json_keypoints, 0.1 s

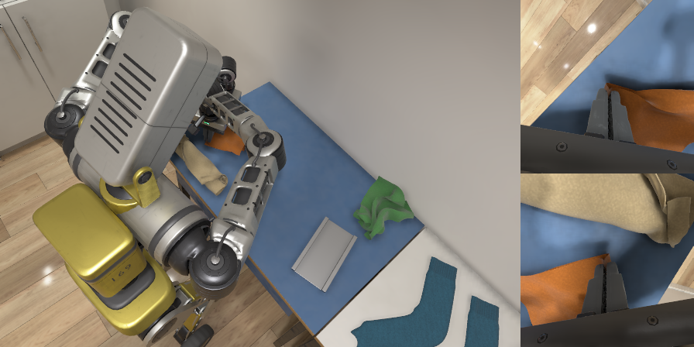R 399 173 826, -3 6 -100, -42 91 7, 2. L 498 218 826, -3 7 -100, 42 -90 -7, 2. Base. Camera -84 -361 1789, 45 28 -85, 67 -73 11
{"right": {"points": [401.9, 165.8, 945.7, 403.4, 163.4, 825.2, 394.3, 183.2, 826.7]}, "left": {"points": [500.9, 210.6, 945.7, 502.2, 208.5, 825.2, 492.9, 228.4, 826.8]}, "base": [0.0, 0.0, 0.000]}

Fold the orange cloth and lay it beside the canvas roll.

{"right": {"points": [402.0, 165.6, 945.7, 403.2, 164.1, 825.3, 394.9, 182.2, 826.7]}, "left": {"points": [500.8, 210.4, 945.7, 501.7, 209.4, 825.3, 493.3, 227.5, 826.8]}, "base": [0.1, 0.0, 0.000]}
